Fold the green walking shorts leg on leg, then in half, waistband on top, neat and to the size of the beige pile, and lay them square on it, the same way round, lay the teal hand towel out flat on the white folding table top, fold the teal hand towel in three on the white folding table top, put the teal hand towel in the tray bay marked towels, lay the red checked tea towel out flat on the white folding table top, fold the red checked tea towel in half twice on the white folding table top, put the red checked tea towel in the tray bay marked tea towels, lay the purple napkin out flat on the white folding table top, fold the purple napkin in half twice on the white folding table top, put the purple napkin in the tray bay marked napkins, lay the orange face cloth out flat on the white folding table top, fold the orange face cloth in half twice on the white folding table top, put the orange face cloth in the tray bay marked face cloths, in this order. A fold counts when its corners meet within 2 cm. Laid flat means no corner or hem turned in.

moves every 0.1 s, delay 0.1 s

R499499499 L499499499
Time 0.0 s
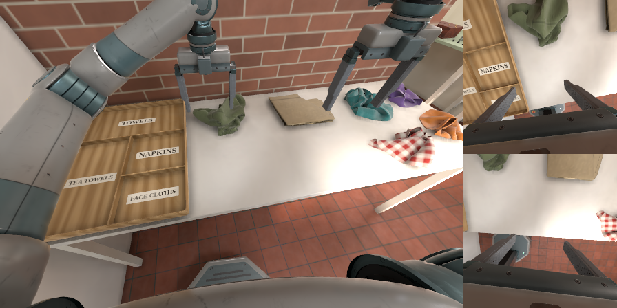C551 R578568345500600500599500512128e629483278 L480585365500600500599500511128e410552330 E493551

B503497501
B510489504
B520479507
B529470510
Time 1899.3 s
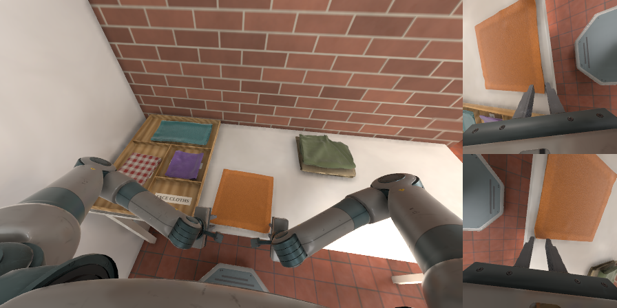C551 R540688300506593538513462592030e613605301 L478687309518592535487538408030e391609320 E508550

R500474503478500503500 L502475504479499507500
R501470510478500503504 L503472510479499507505
R502470514481500503500 L504472514481499506500
R501473516485500503500e512456511 L504475515485499505497
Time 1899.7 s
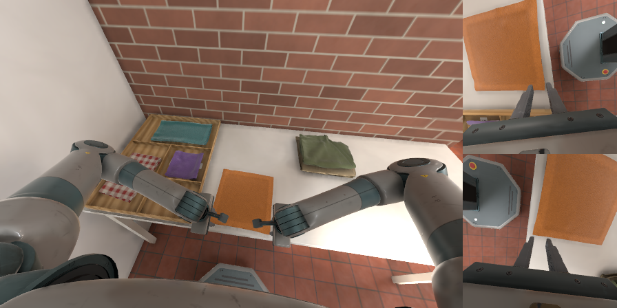C551 R540681301503598518513482597034e617595304 L478681310511598517486519403035e392600326 E508550

R500481511490500502497 L503483511490500503500
L502490506
hold
R500498500
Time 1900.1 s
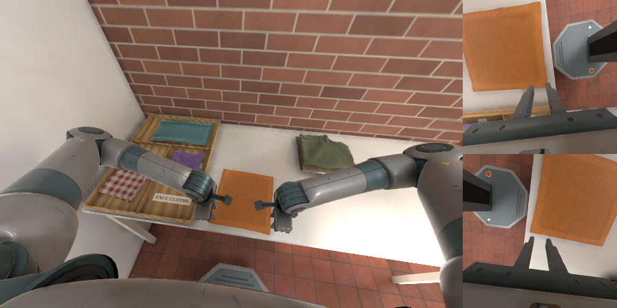C551 R540676305501600507513493599031e620583307 L479675314508599506486507401032e394591331 E508550

hold
hold
hold
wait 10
R502499510500501501500 L502499511499500501500
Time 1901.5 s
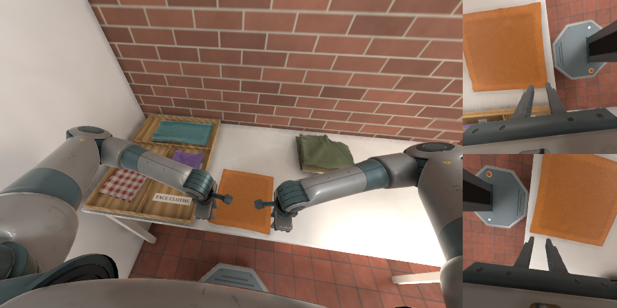C551 R540675305501600507513493599031e620583307 L479675314508599506486507401032e394591331 E508550

R503499523499501501504 L504500523
R505500539498502501500 L508500538498501502500
R506500549498502500500 L510501547498502503500e515482514
R506500555497503500497 L512500554498503503500
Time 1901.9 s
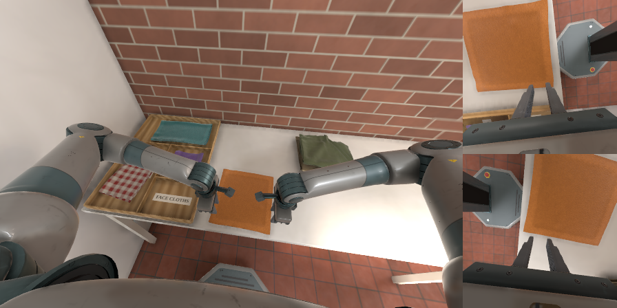C551 R541676313501600505515495599035e621581308 L480676321507600505485505401032e395589332 E508550

R506500557 L512500557498503504500
R507501557497503501500e492487509 L512499558498502503500
R508501556498503501500e491489509 L511500559498502503504
R509502556498503501500e489492510 L510500559498502503500
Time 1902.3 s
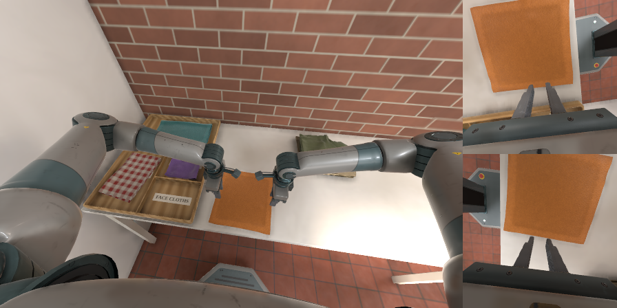C551 R543676330501600502517498598032e619577309 L484676339502600501482502402032e401584337 E508550

R509504555498502501500e486497510 L509502558498502503497
R508507555498501501500 L510505558498501502500
R508510553498501501500 L512510557498500501500
R507516551498500501500 L513516556498500500500
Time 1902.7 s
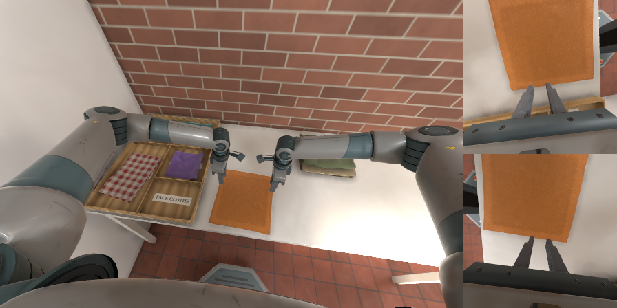C551 R546678348500600498520502598032e615575312 L487678357499600498480498402033e408581340 E508550

R506519549498500501500 L513519554498500500500
R505519542498500500500 L509519547498500500500
R503516532 L506515537
R501510519 L503509523
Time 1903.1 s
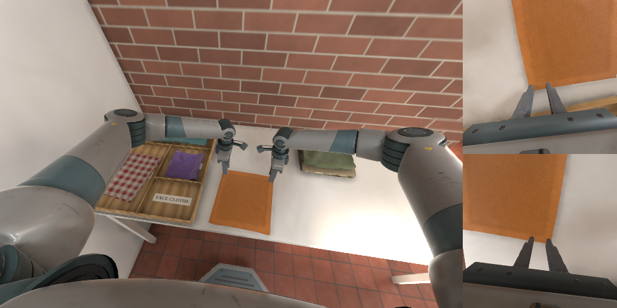C551 R548685364499600495520505598032e606580316 L491684375499600494480494402033e421585342 E508550

R500505509500500500500 L501504511
hold
hold
hold
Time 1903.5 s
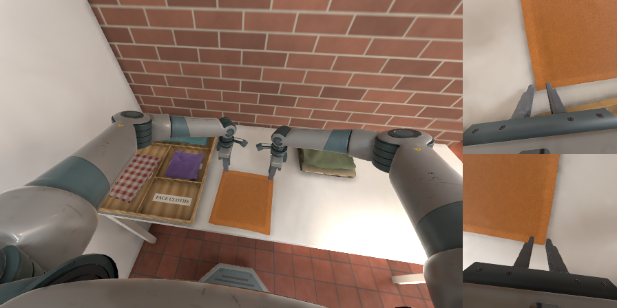C551 R548687366499600494520506598032e604581317 L491685378499600495480495402033e423586342 E508550

hold
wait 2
R502507499 L499508498
R504516500 L498517498
R504524500e491514500 L498526497
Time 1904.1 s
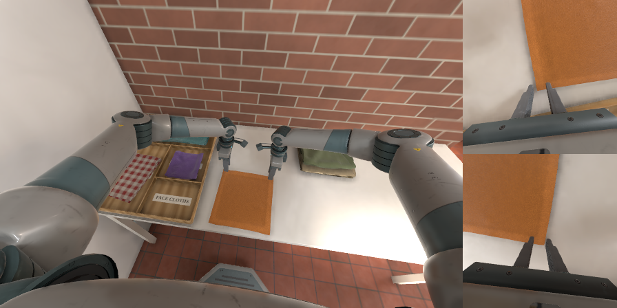C551 R548687366499600495520506598032e604582317 L491686378499600495480495402033e423586342 E508550

R503526500 L498529497e512516496
R501522499 L498525497e511514497
R500516498 L498518498
L499509499
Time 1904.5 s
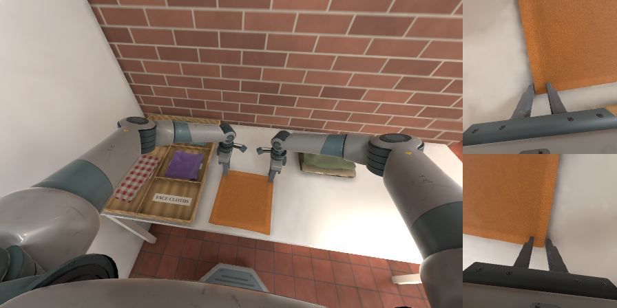C551 R549695367499600494520506598032e602586316 L491695378499600495480495402033e426591340 E508550

R499505498
hold
hold
R499505498500500500496 L499505499500500500495
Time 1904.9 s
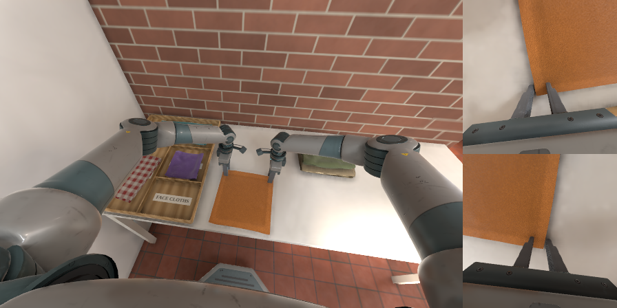C551 R549696368499600495520506598032e601587318 L491696379499600495480495402033e426592341 E508550

L499505498
hold
hold
R500505499501500500495 L499504499501500500494
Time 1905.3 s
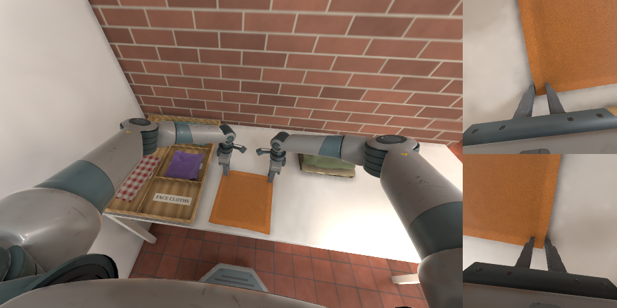C551 R549696368499600494519506598029e601587318 L491696379499600494480494402029e426592341 E508550

R500505498 L499504498
R500505498501500500493 L498504498501500500494
hold
R500505497500500500493 L498504497500500501493
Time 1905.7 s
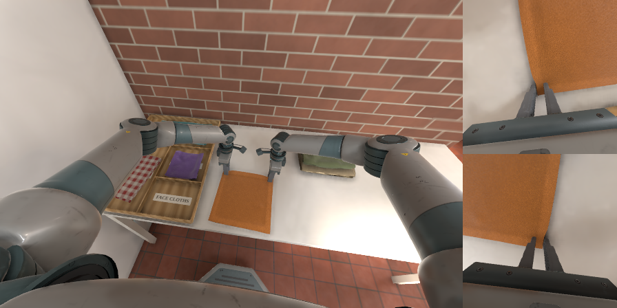C551 R549695367499600494519506598021e601587318 L491695379499600495480495402021e426592341 E508550

hold
R500505496500501500493 L498504496500500501493
R500505495 L498503496
R500505494500500500493 L497503495500500500493
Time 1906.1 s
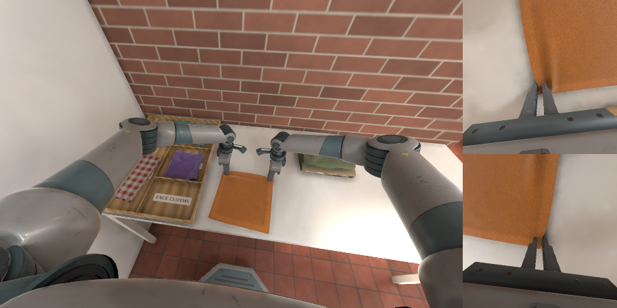C551 R549695367499600495520505598013e602586317 L491695378499600495480495402013e426591341 E508550

R500504494
R501504494 L498503495
R501503494 L498503495
L498502495
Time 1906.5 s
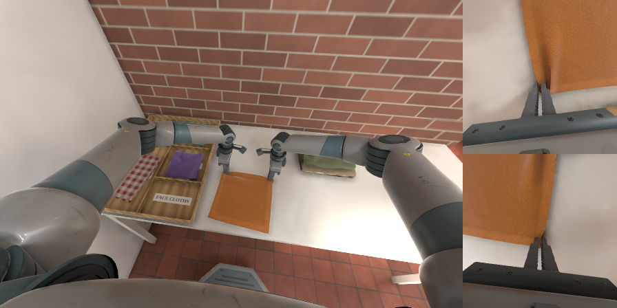C551 R549695367498600495520505598008e602586317 L491695378499600495481495402008e425591341 E508550

R501503495
R501503496
hold
L499503498500500500490
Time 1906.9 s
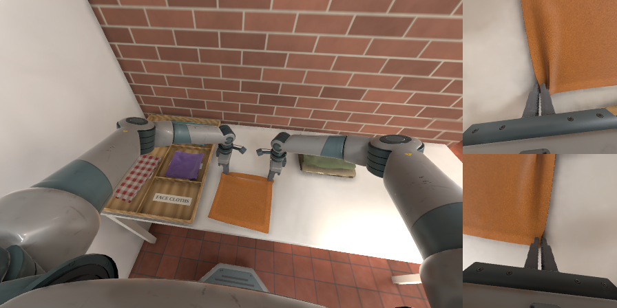C551 R549695366498600495519505598007e603586317 L490695377499600495480495402006e425591341 E508550

hold
hold
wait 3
R501501497500500499500 L499501498
R501499498 L499499499
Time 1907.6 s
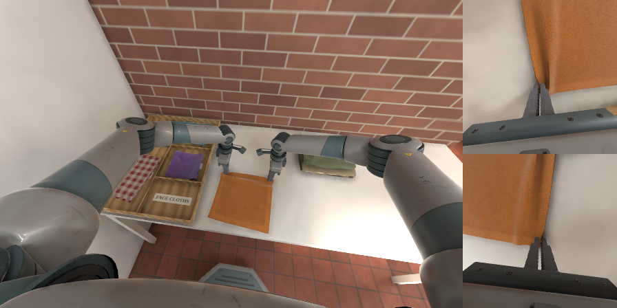C551 R549695366498600495519505598007e603586317 L490695377500600495480495402005e424591341 E508550

R501495497501500499500 L499495498502500500500
R501492497502500499500 L499491498
R501486495503500499490 L499485496503500500500
R500482494503500499500 L498482495503500500500
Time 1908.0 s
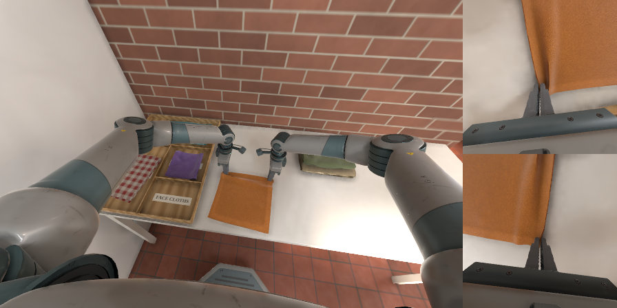C551 R549693366499600496520504598005e604585316 L490693376500600496480496402004e423590340 E508550

R500481493503500499500 L498482495503500500500
R499484493 L497484495
R499489494502500499500 L498489496502500500500
hold
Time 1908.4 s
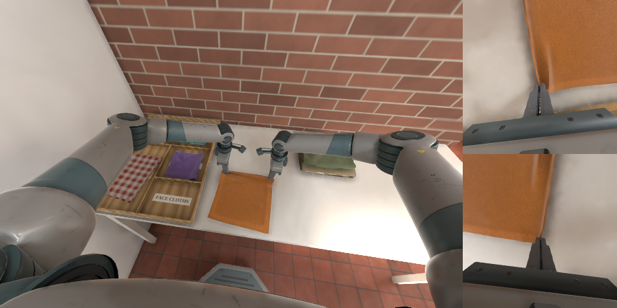C551 R548688364499600499519501598003e607582316 L490688375500600499480499402004e419587341 E508550

hold
hold
hold
R500493496 L499492495501500500500
R498486492502500499500 L498485491502500500500
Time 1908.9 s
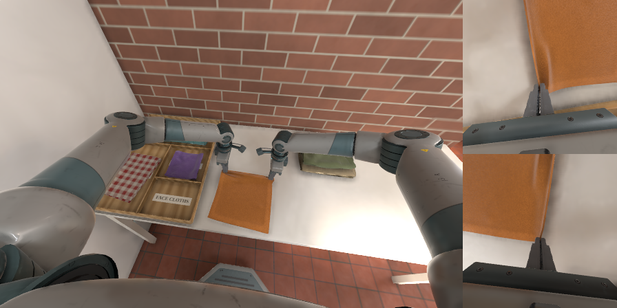C551 R548687363500600500520500598003e608581315 L490687375500600500480500402004e418586341 E508550

R497478486503500499500 L496478485503500499500
R495473480504500499500e512482498 L494474479504500499500e481484501
R495471475504500499500 L493472475505500499500
R495470474505500499500 L493472474505500499500
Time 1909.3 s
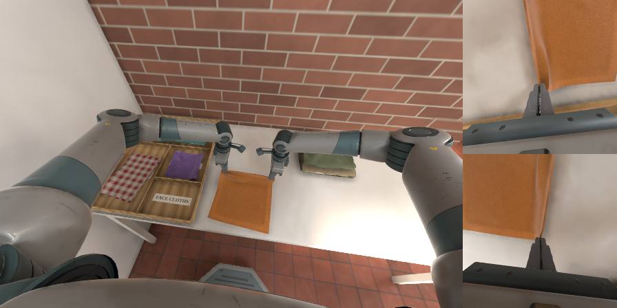C551 R547682360501600503520497598003e611577315 L489682371501600503480503402004e414583341 E508550

R494471471505500499500 L492472471505500499500
R494472470506500498500 L492473469506500499500
R492475467507500498500 L492474466507500499500
R491478465507500498500 L491478463507500499500
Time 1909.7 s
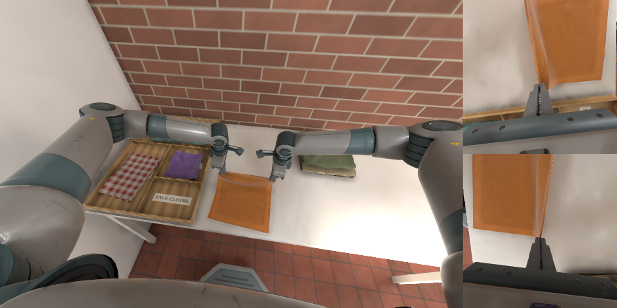C551 R545672351502599510520490598003e616571313 L486672362503599510481510402004e404577340 E508550

R490483462507500498500 L490482461507500499500
R490488461507500498500 L489486460507500499500
R490493461507500498500e498505500 L489491461507500499500
R490497462508500498500e496509501 L490497462508500499500
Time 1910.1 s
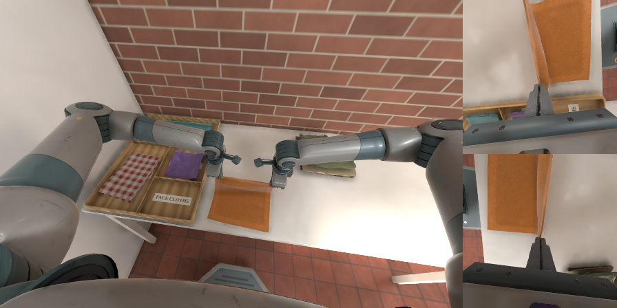C551 R542666340504598518519482596003e618571312 L484666350504598518481518404004e399577338 E508550

R491505464507500498500e493515501 L490506465508500499500
R493513466507500498500e492523500 L491514467507500499500
R494520469507500498500e490528499 L491520470507500499500
R494524470507500499500e490532498 L492523471507500499500
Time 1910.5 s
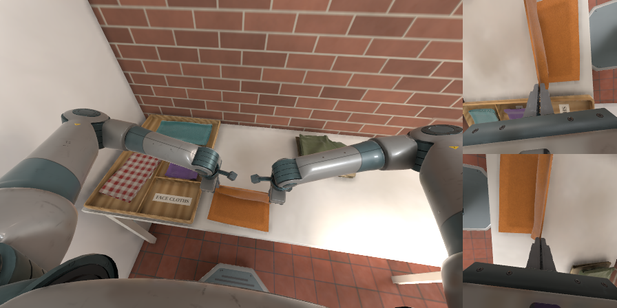C551 R540668330505597525519475595003e616575312 L481668341505597525481526405004e396581336 E508550

R494523472506500499500 L493523474507500499500
R494522474506500499500 L494522475506500499500e500525491
R494521476505500499500 L495521476505500499500
R494521477505500499500 L496520478505500499500
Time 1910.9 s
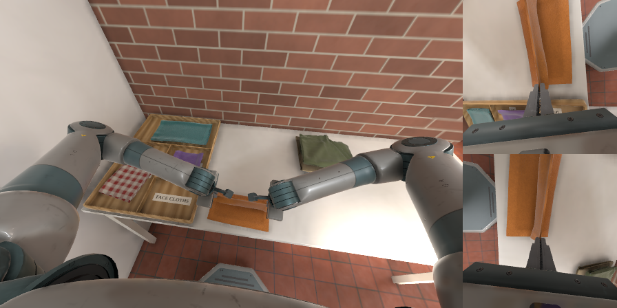C551 R538675321506595531519468593003e613584311 L479674333507595532481532407004e395589333 E508550

R495518481504500499500 L497517482
R496513486504500499500 L497513486503500500500
R498508491 L498508491502500500500
hold
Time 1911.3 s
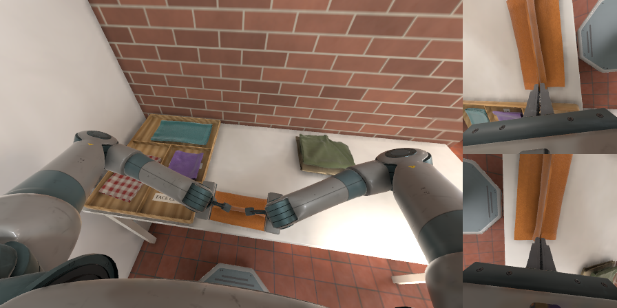C551 R536681316507593536518464591003e610593310 L478680327508593535482536409004e396596330 E508550

hold
hold
hold
hold
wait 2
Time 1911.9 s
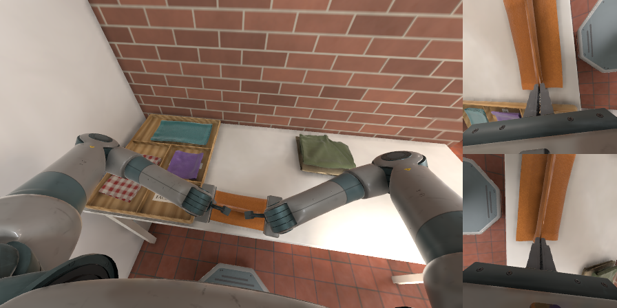C551 R536682314507593537518463591003e609594310 L477682326508593536482537409004e396597329 E508550

R498500496 L498500497501500500500
R497500493501500499500 L497500494502500500500
R495501489502500499500 L496501490503500500500
R493501487503500499500 L495500488
R492501485503500499500 L493501487503500499500
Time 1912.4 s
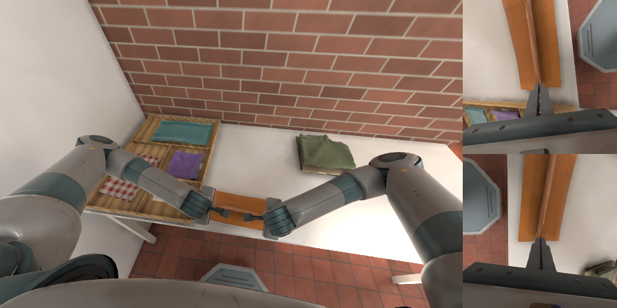C551 R535682313508592537518462591003e608596310 L477682324508592538482538410004e395598328 E508550

R492502485503500499500 L491501488503500499500
R491502486 L489503488
R491502488502500500500 L488503490503500500500
R492502490502500500500 L490502491
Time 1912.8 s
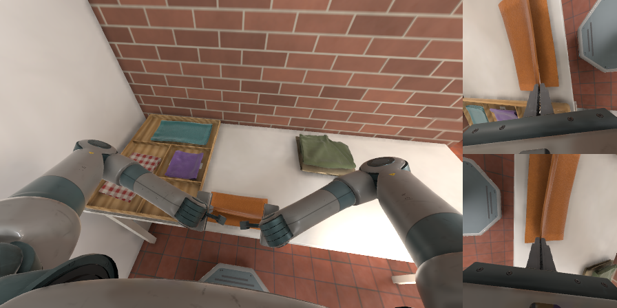C551 R532683308508591540518459590003e604600310 L474683321509591540482541411004e393601326 E508550

R494502493 L492501493
L495501495
L497500497
hold
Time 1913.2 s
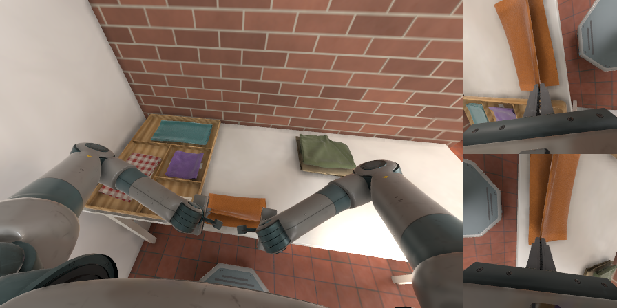C551 R530684306508591541518458589003e601603309 L472683319509591541482542411004e391602324 E508550

R500499499
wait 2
R500502499501499499500 L499502499501498500500
R500505499502498499500e497500501 L499505498502497500500
R500508498503496499500 L499508497503495500500
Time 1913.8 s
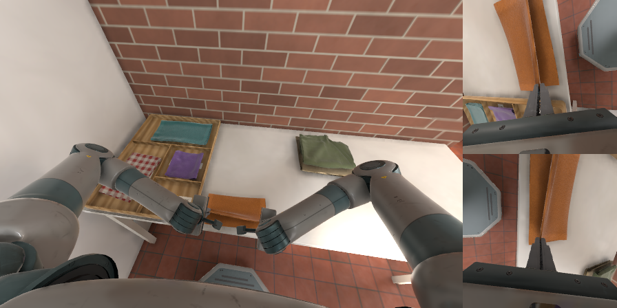C551 R530684306508591541517458589003e601604309 L471684318508591541482542411004e391602324 E508550

R500510498504495499500 L498510496504495500500
R500511497 L498512496504496499500e505513495
R499511496503497500500 L499512497505497499500e504511495
R500509497502499500500 L499510497e503509496
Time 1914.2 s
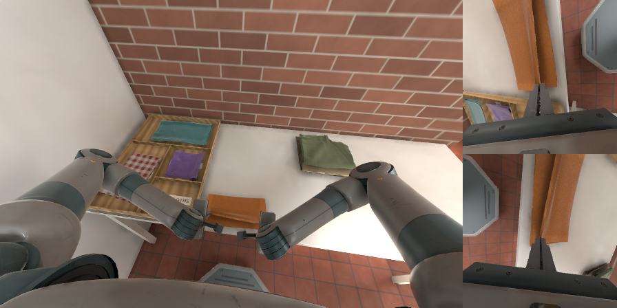C551 R530687306507589545513455588003e600605309 L471687318507589545487545412004e392606322 E508550

R500507497 L500508498503499500500
hold
hold
L500500499501500500500
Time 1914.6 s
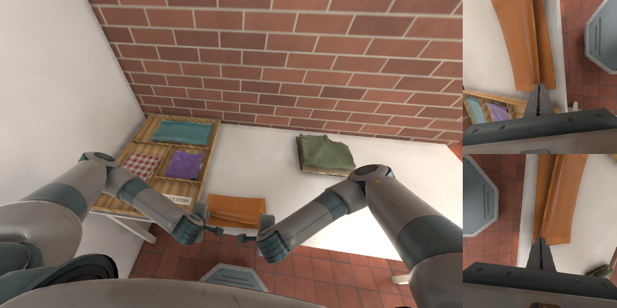C551 R530690305506589546513454588003e599607308 L471690317507588548488548413004e393609321 E508550

hold
hold
hold
R500498496501500500514 L499497495500500500515
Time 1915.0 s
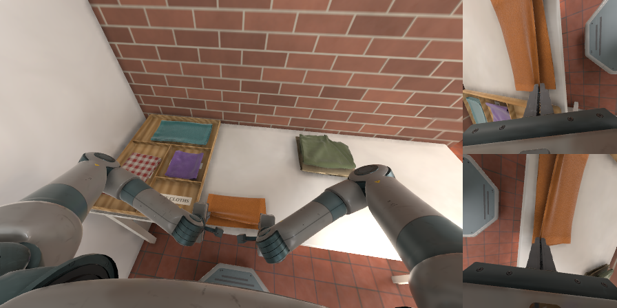C551 R530690305506589546513454588003e599607308 L471690317507588548488548413004e393609321 E508550

R499496493500500500526 L498494490499500500539
R498493489496500500500 L497490483495500501500
R498491488490500501500 L497487480489500502500
R499488490484500502500 L497484483483500503500
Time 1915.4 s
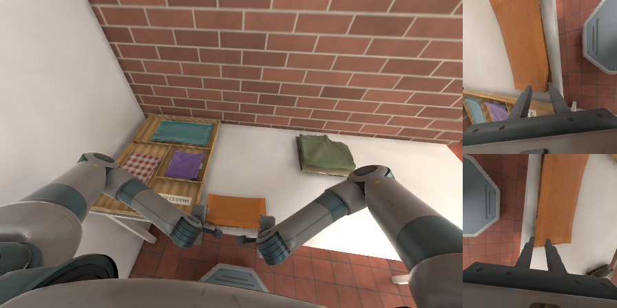C551 R529689303506589544513455589029e599608308 L470688314507589546487546412043e393609320 E508550

R500486493480500503500e518467510 L499481488479500503500
R501481496477500503500 L501479493477500503500
R501476498477500503500 L501477496476500503500
R501476500480500503500 L501479499479500503500
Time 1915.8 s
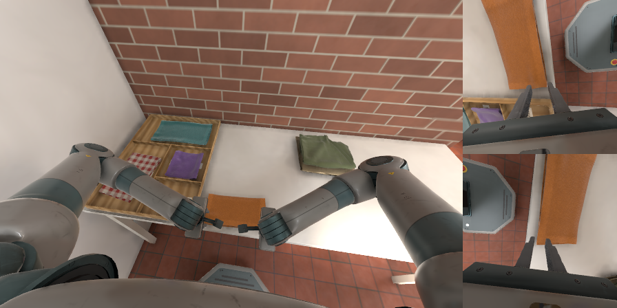C551 R530684301504598521513478597029e605597311 L469682311503597522486523404043e391599325 E508550

R500478500484500503500 L501481501483500502500
R500485500 L502487501489500501500e500478511
R500491500494500501500 Le501486507
R500496499
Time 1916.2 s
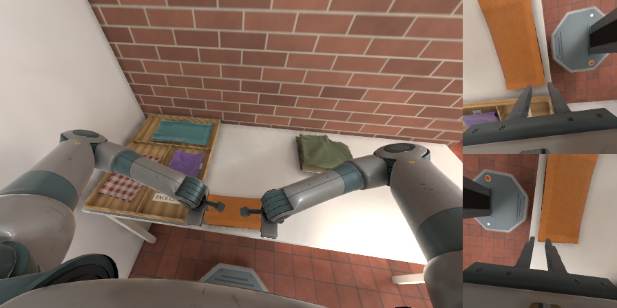C551 R530678302502600508514492599029e608589313 L470678311501600508486508401043e390591329 E508550

L500498499
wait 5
R501500500
hold
hold
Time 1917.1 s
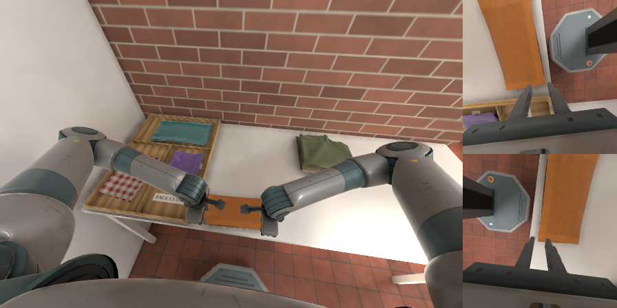C551 R530678302502600507514493599029e609588313 L470677311501600507486507401043e390590329 E508550

hold
R506506502499500501497 L502506499499500500491
R511512504498500501494 L504513498498500501476
R517519507497500501500 L506521497496500501500
R519523509496500501500 L507525497496500501490
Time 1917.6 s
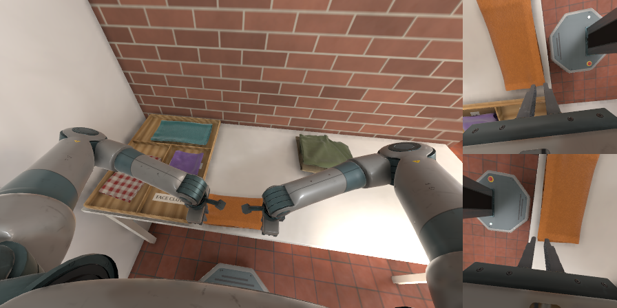C551 R531679303501600506514494599023e611588312 L470679311501600506486506401019e391591329 E508550

R517525508496500501500 L505526497496500501500
R514525506496500501500e509502493 L503526496496500500500
R510523504 L501523496
R506521503499500500503 L501519496
